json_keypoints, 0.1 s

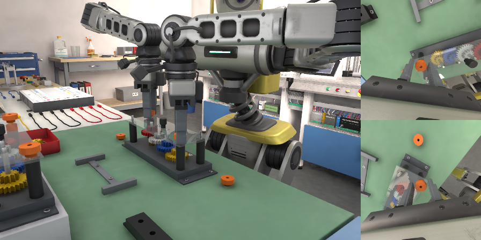R 299 -99 96, 0 0 -100, -86 -51 0, 35. L 395 112 96, 0 0 -100, -67 -74 0, 35. Base. Camera 817 516 285, -70 -67 -26, -69 72 0
{"right": {"points": [299.4, -98.8, 215.8, 323.1, -84.5, 95.8, 275.7, -112.6, 95.8]}, "left": {"points": [395.2, 111.7, 216.5, 377.0, 91.2, 96.5, 413.8, 132.2, 96.5]}, "base": [0.0, 0.0, 0.000]}

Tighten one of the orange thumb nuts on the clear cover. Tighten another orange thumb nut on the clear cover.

{"right": {"points": [299.6, -98.8, 215.9, 314.1, -75.2, 95.9, 284.9, -121.9, 95.9]}, "left": {"points": [395.2, 112.1, 216.8, 388.5, 85.0, 96.9, 402.4, 138.3, 96.7]}, "base": [0.0, 0.1, 0.000]}
